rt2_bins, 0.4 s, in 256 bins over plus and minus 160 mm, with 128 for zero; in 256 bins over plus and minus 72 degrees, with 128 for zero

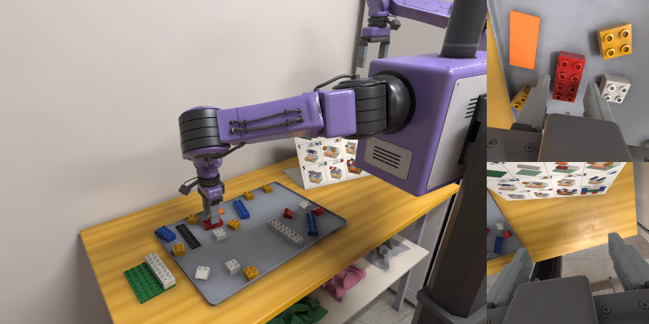R 495 -277 475, 0 0 -100, 0 -100 0, 94. L 467 401 46, 0 0 -100, -100 -1 0, 43. Base. Camera -330 700 640, 80 -42 -43, -47 -88 -2

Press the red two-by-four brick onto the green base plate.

0 128 128 128 128 128 128 0 128 127 109 128 128 128 139 128 128 128
